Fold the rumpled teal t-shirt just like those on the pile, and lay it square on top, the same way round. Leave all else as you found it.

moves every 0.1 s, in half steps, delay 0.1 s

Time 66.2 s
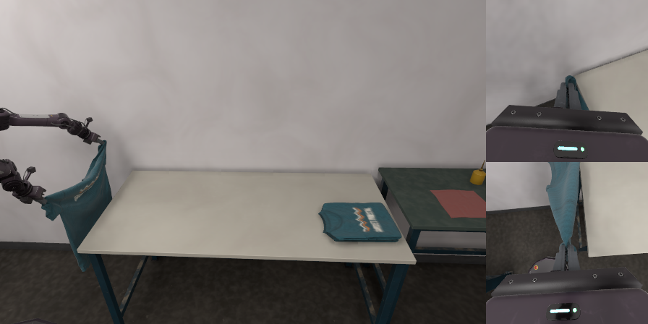C530 R265723538503587550600500494003e288617448 L276723688533574559587500451003e201644598

hold
R500504496 L497502495
R500514496e499520503 L497512495e512520498
R498524497e499532503 L498522497e512532498
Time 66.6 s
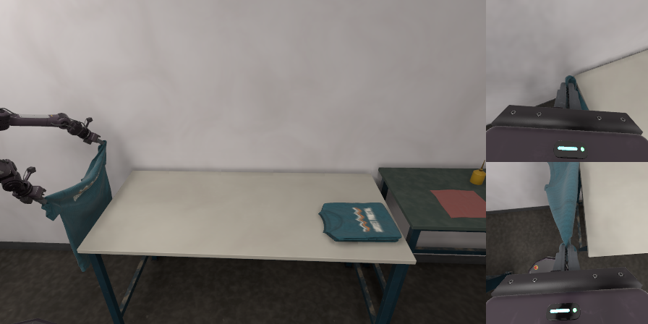C530 R265723538503587550600500494003e288618448 L276723688533574559587500451003e201644598

R499532498e499538503 L498532497e512540498
R499540498e499544505 L498538497e514544497
R498544497e499546505 L498542497e517544497
R498542497e499546505 L496540498e514546497
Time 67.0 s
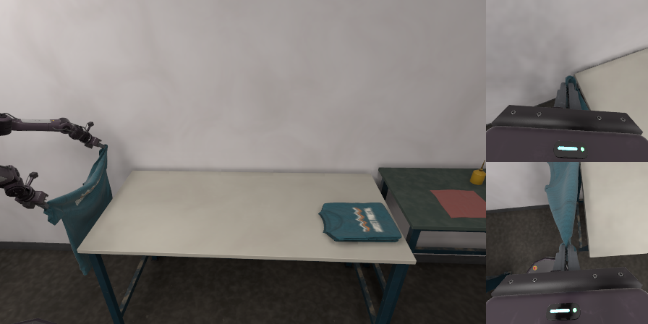C530 R265731539503587550600500494003e288625448 L276731688533574558587500451003e202651598

R498536497e499540503 L498532497e511544499
R498538497e498542504 L497536495e511544499
R497540495e499546503 L497538495e511548499
R498540497e499546503 L496538498e512548498
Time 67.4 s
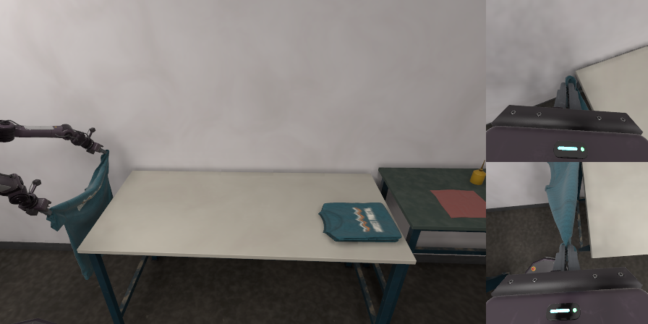C530 R265741539503587550600500494003e288635448 L276740688533574558587500451003e202660598

R499536498e499542503 L496536498e512544498
R499534498e498540504 L498532497e511542499
R498536497e499542503 L500534496e511546499
R497540495e499544503 L497538495e511548499
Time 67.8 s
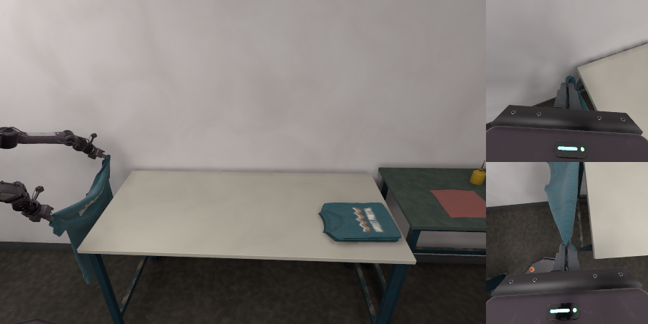C530 R265751539503587550600500494003e288646448 L276750688533574558587500451003e202672598

R498542497e499544503 L497540495e512546498
R499538498e499542503 L498534497e512544498
R499532498e499538503 L498530497e512542498
R498528497e499532503 L498528497e511536499
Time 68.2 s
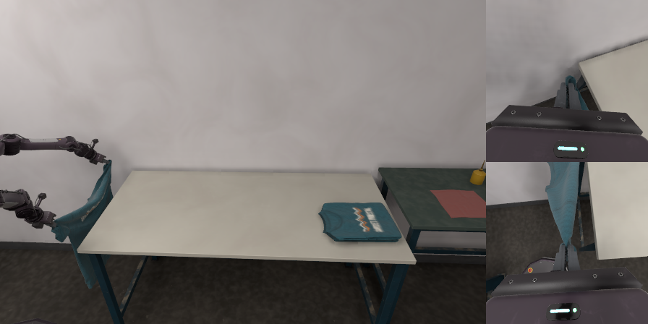C530 R265760539503587550600500494003e288655448 L276759688533574559587500451003e202680598

R498534497e499538503 L498532497e512540498
R498534497e499538503 L498530497e511540499
R501532497e499536503 L498530497e511540499
R500532496e499538503 L498530497e511540499
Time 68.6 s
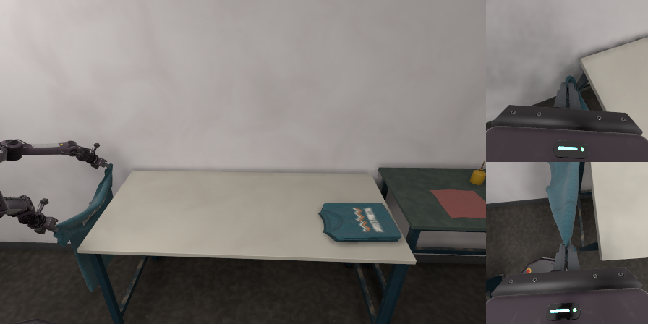C530 R265766538503587550600500494003e288660448 L276766688533574559587500451003e202686598

R498532497e499538503 L497532495e511540499
R498530497e498536504 L498530497e511538499
R499530498e498536501 L498528497e509540500
R499526498e498534501 L498522497e504540500
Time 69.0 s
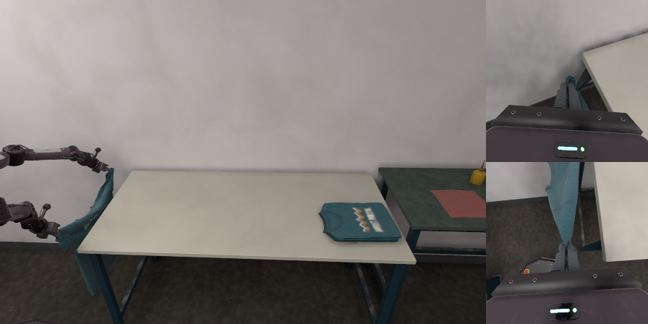C530 R265775538503587550600500494003e288670448 L276775688533574558587500451003e202696598

R499516498e498524501 L496514498e506528499
L496504498
hold
hold
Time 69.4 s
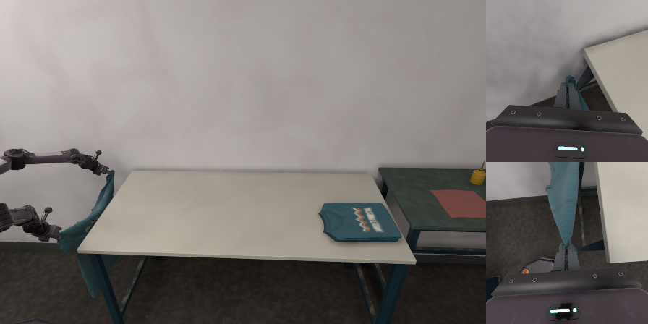C530 R265778539503587550600500494003e288673448 L276778688533574559587500451003e201699598

hold
hold
L498498497
hold
hold
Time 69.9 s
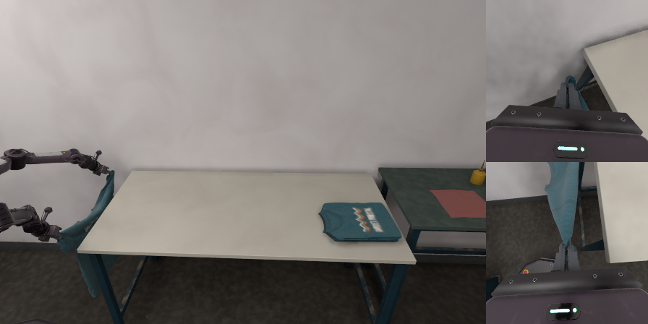C530 R265778539503587550600500494003e288672448 L276778688533574558587500451003e201698598

hold
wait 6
B501500500
B504499500
B508497500
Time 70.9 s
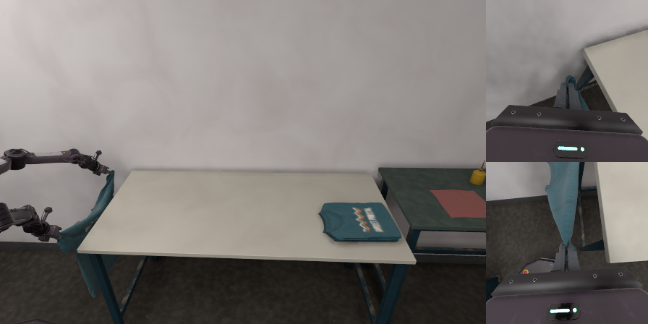C530 R265778539503587550600500494003e288673448 L276778688533574559587500451003e202698598

B511496500
B514495500
B517494500
B520493500
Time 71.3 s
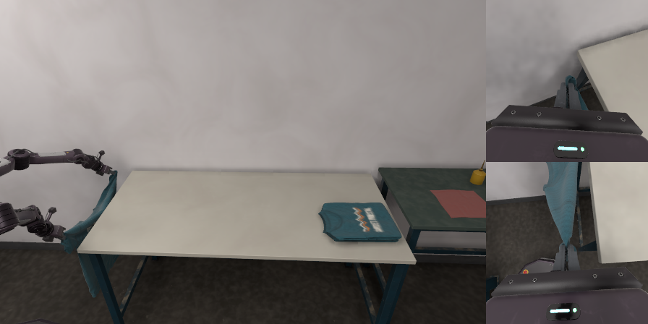C530 R271778538503587550600500494003e293673447 L282778687533574558587500451003e207699598

B523492500
B526491500
B529490501
B531489501
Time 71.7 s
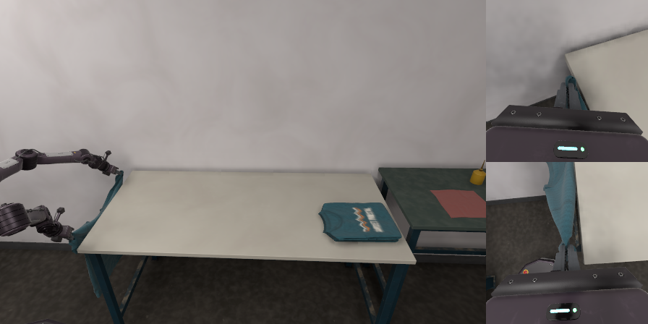C530 R284778537503587550600500494003e307673447 L295778687533574559587500451003e220699597

B534488500
R498498497 B536487500
B539486501
B541485501
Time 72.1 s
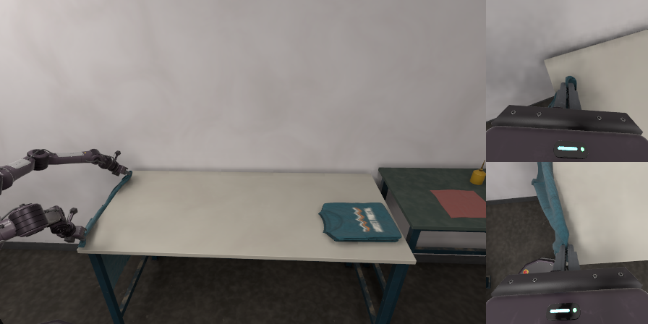C530 R300778536503587550600500494003e324673445 L311778685532574559587500452003e237699595

B543485500
B545484500
B547483500
B548483501
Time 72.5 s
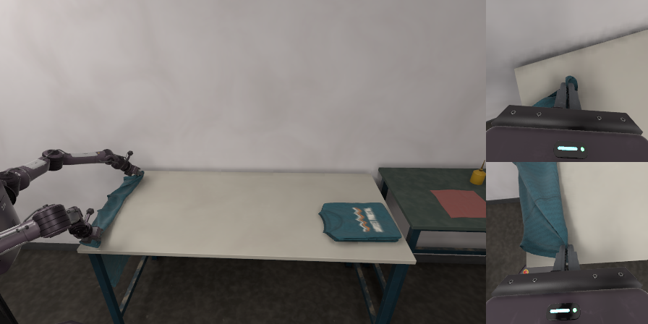C530 R322778534503587550600500494003e345673443 L332778684532574559588500452003e258699593

B550483501
B551482500
B553481500
B553481501
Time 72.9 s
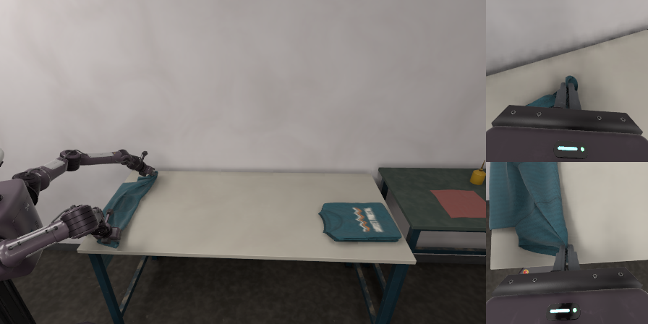C530 R342778533503587550600500494003e363673442 L352778682532574559588500452003e275699592

B554481501
B555481500
B556480500
B556480501
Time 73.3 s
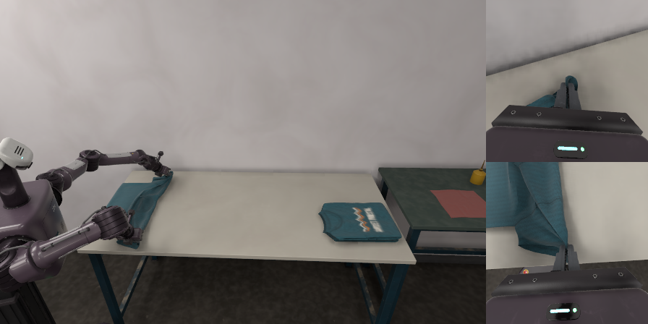C530 R368778531503587550600500494003e388673441 L378778680532574559588500452003e300698590

B556480501
B556480501
B555480501
B555481501
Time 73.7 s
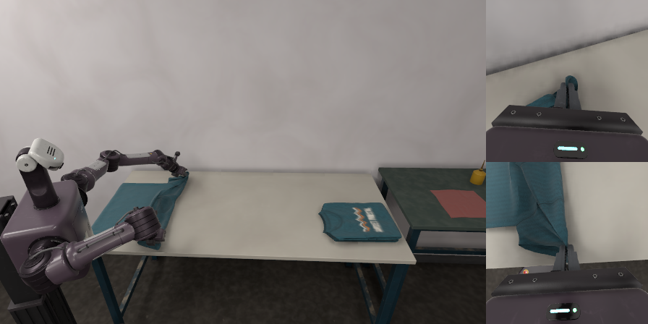C530 R397778529503587550600500495003e421673438 L407778678532574559588500452003e333698588

B555481500
B554481500
B553481501
B552482501
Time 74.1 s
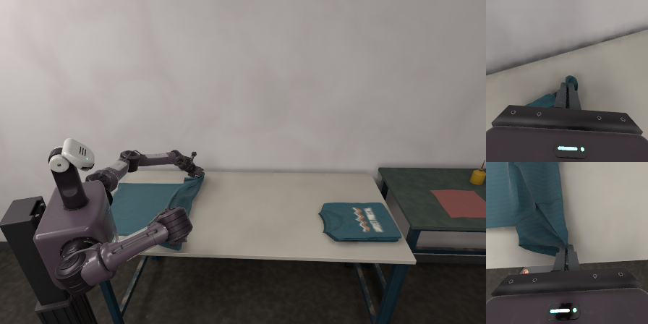C530 R422778527503587550600500495003e447673437 L432778677532574559588500452003e358699586

B550482501
B549483500
B547483500
B545484501
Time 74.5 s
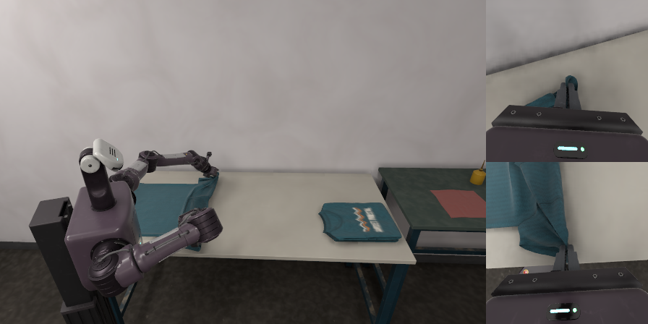C530 R445778525503587550600500495003e470673435 L454778675532574559588500452003e381698584

B544485501
B542486500
B540486500
B537486501
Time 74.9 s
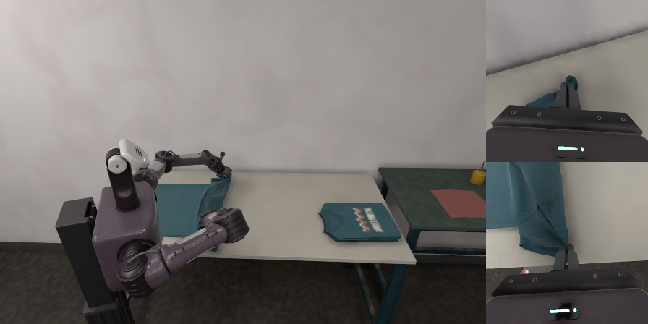C530 R463778525503587550600500495003e485673434 L472778674532574559588500453003e396698583

B534487501
B532489500
B530490500
B527491500
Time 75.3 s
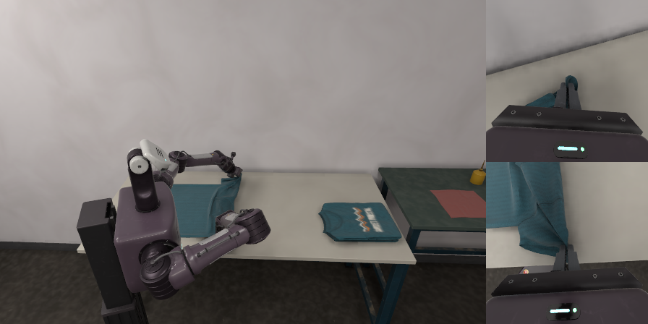C530 R479778523503586550600500495003e501673433 L487777673532574559588500453003e412698582

B523491501
B521492501
B518494500
B515495500
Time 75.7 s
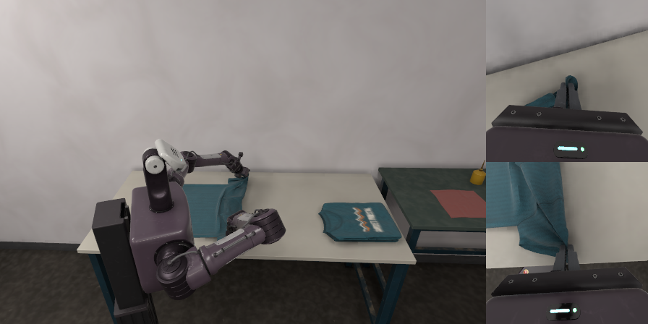C530 R489778523502587550600500495003e513673433 L497778672532574559588500453003e423698581

B512496500
B509497500
B506498500
hold
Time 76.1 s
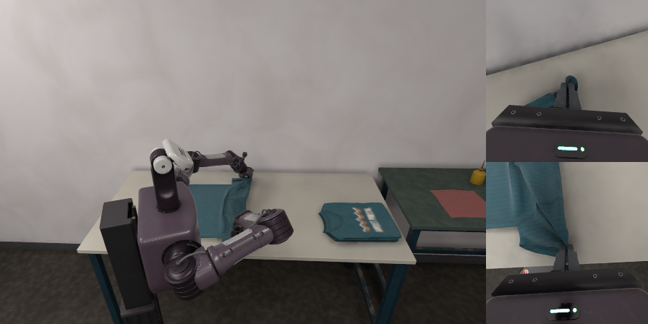C530 R495778523502587550600500495003e519673432 L503778672532574559588500453003e429698581

hold
hold
L498496497
hold
